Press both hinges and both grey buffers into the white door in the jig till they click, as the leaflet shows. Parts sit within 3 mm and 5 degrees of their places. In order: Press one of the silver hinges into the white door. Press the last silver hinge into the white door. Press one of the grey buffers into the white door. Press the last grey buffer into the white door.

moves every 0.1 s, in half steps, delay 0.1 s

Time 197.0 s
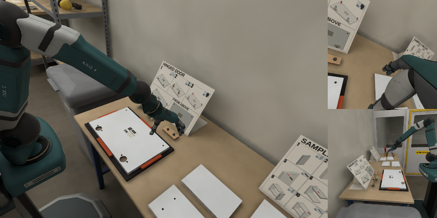C538 R516638382500600501599500516096t515488623i521606624m504606625e414539361

hold
R500498500
R500490500e500490500
R500480500e500480500
R500472500e502470500
R500466500e502464500
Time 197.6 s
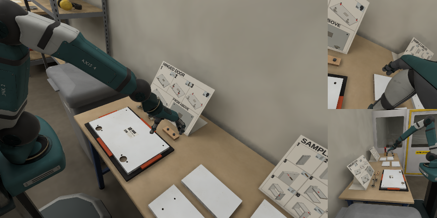C538 R516635382500600501599500516096t515488623i521606624m504606625e414537361

R500456500e500458500
R500448500e496456499
R500448500e494456499
R500454500e498458500
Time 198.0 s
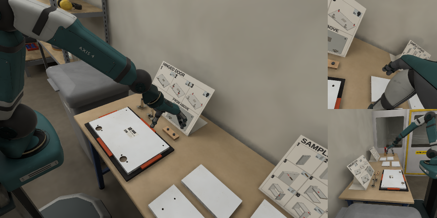C538 R516626382500600501599500516096t515488623i521606624m504606625e413528361

R500458500e500458500
R500458500e500458500
R500458500e500458500
R500460500e500458500
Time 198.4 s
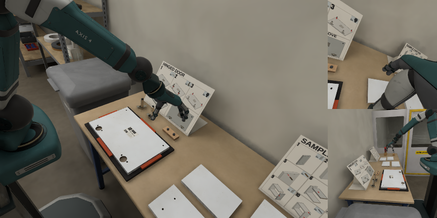C538 R516617382500600501599500516096t515488623i521606624m504606625e413519360

R500458500e500458500
R500460500e500458500
R500458500e500458500
R500458500e500458500
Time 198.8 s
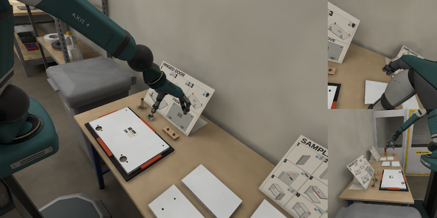C538 R516608382500600501599500516096t515488623i521606624m504606625e413511360

R500460500e500458500
R500458500e500458500
R500460500e500458500
R500458500e500458500
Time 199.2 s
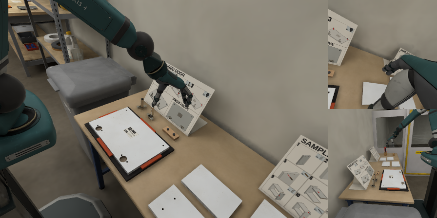C538 R516599382500600501599500516096t515488623i521606624m504606625e413502360

R500458500e500458500
R500456500e500458500
R500458500e500458500
R500458500e500458500
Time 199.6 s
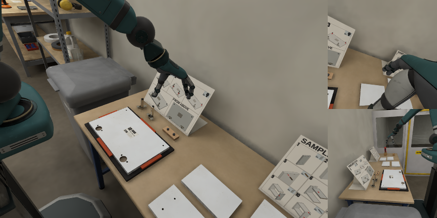C538 R516590382500600501599500516096t515488623i521606624m504606625e413493360

R500458500e500458500
R500460500e500458500
R500460500e500458500
R500460500e500458500
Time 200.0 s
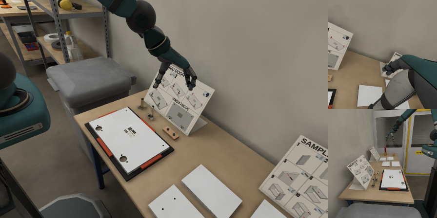C538 R516581382500600501599500516096t515488623i521606624m504606625e413484360

R500462500e502458500
R500470500e506460501
R500480500e506470501
R500490500
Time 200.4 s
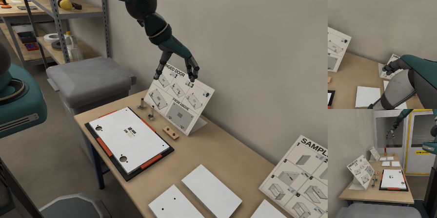C538 R516573382500600501599500516096t515488623i521606624m504606625e414475361

hold
hold
hold
hold
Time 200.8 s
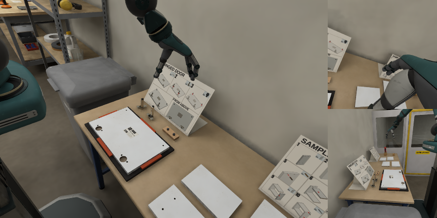C538 R516572382500600501599500516096t515488623i521606624m504606625e414473361

hold
B501500504
B503500514
B505500529
B508500543
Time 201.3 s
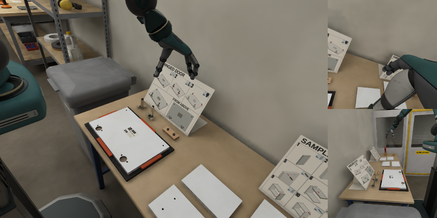C538 R516572384500600501599500517096t515488623i521606624m504606625e414473362

R500500502 B510501555
B512501565
R500500502 B513501571
B514501574
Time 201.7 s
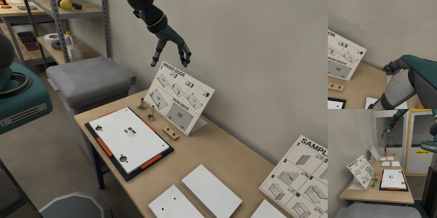C538 R511572408500600501595500532096t515488623i521606624m504606625e414473369

B514501576
B514501574
B513501568
B512501560
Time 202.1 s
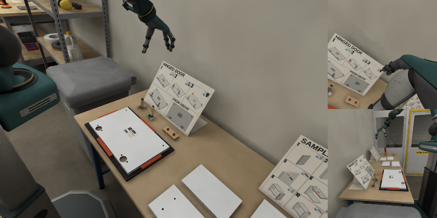C538 R498572439500600501585500552096t515488623i521606624m504606625e412473380

B509501549
B507500536
R500498498 B504500523
hold
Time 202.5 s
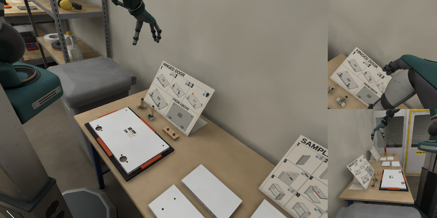C538 R486572459499600501577500564096t515488623i521606624m504606625e410473388

R502500498
R500500498
hold
hold
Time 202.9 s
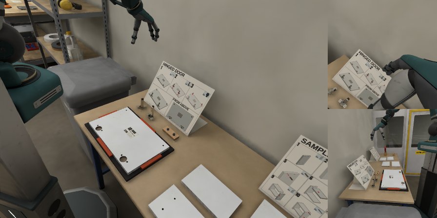C538 R485572460500600501575500566096t515488623i521606624m504606625e409473388

hold
Ri499500500m500492500
Ri497500500m500470494
Ri495500500m501447474
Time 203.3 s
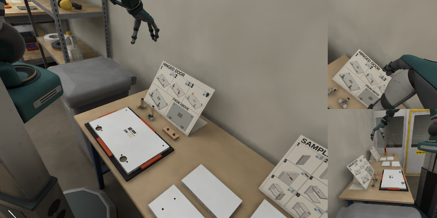C538 R485572460500600501576500566096t515488623i521606624m504601625e409473388

Ri495500500m502450454
Rm501471458
hold
hold
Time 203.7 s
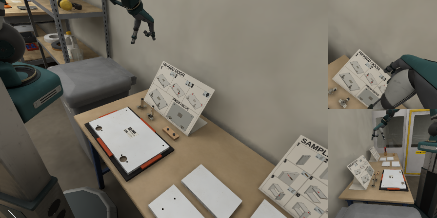C538 R485572460500600501576500566072t515488623i515605624m506544579e409473388

Rm501500497
hold
Rm500500499
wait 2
R503542539486480502500i500496501
R505584579471458504500t500505502i500493502
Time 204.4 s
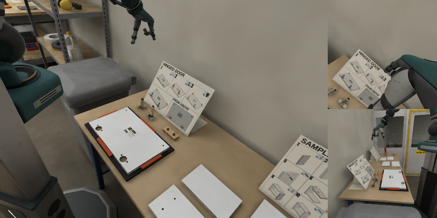C538 R485572460500600501576500566072t515488623i515605624m506544574e409473388

R507610596465450505500t500505501
R502616587467450505500t500510501i500493501
R494618570469452506500t500506500
R490620559471454506500t500505500i500496500
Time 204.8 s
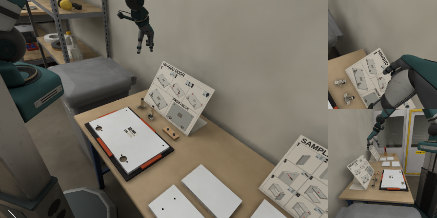C538 R486593476500597477550520584062t515494624i515598626m506544574e425485409

R491628551473454506500t500505500i500497500
R492634539475456507500
R490636525475458509500t500519501i500484501m500500498
R488634512477460509500t500505500i500497500m500500501
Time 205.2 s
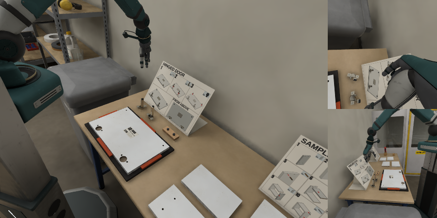C538 R485619486506590458519541589052t515501624i515593626m506544574e436505427

R490634503479462509500t500503500i500500499m500500501
R493630495482466510500t500499499i500502499
R497612492489476507500
R499590494495488503500t500503500i500496500
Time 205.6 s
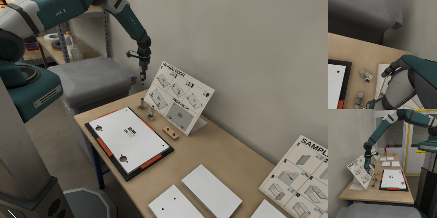C538 R483647487513583446491556583042t515509625i515587626m506544574e442529438

R499550496t500513499i501486499m500500497
R498518498t500503500i500497500m500500499
R500500500t500496500i500503500m500500501
R500498500500500500500
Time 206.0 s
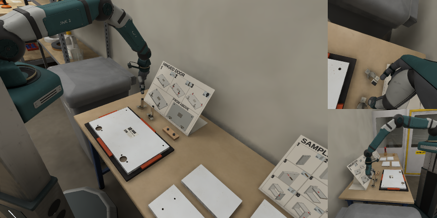C538 R483659486514582444486557581029t515517624i516578625m506544573e444540441

Rm500500501
hold
R500506500t500506500i500495500
R504536503500502500500t500506500
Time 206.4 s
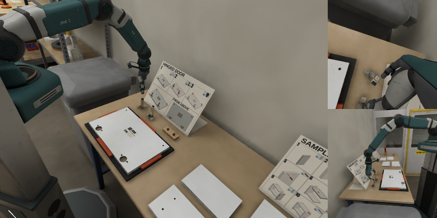C538 R483659486514582444486557581040t515510624i515584625m506544574e444540441

R505566507500504500500t500511500i500490500
R505574505500504500500t500505500i500495500m500500499
R502562500t501518497i501483497m500500497
R500536498t500503500i500497500m501500500
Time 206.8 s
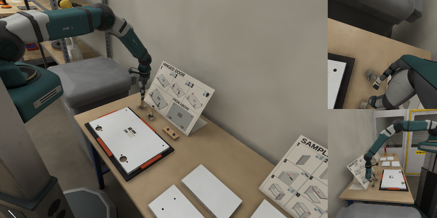C538 R484670487513582444487558581026t515519624i516576626m506544574e445551442

Rt500511498i501487498m500500499
Rt499494501i499505501m500500502
hold
R500500500t500497501i499502501
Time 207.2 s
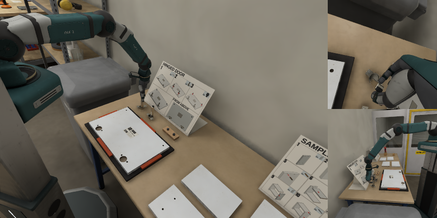C538 R484675486513582444488557581012t516528623i516566624m506544573e445555442

Rt500504500i500495500m500500498
Rt500505500i500496500m499500500
Rt500505500i500495500m500500501
Rt500504500i500496500m500500501
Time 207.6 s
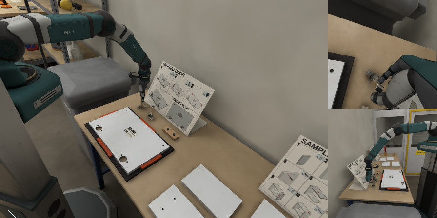C538 R484675486513582444488557581014t515526624i516567625m506543573e445555442

Rt500504500i500495500
Rt500501499i500497499
Rt500502499i500496499m500500497
Rt500505499i500495499
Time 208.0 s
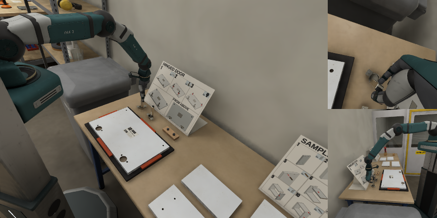C538 R484675486513582444488557581011t515528624i515565626m506543574e445555442

Rm500500497
R498500502m500500497
R491498509m500500497
R486498516
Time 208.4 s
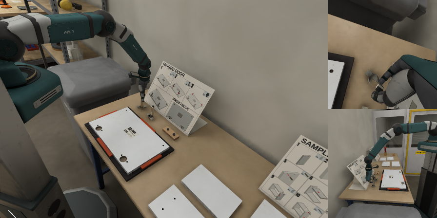C538 R483675487513582444488557581009t515529624i515564626m506544570e445555442

R481498520
R481498522i501496499
R481498522
R481500522t500502500
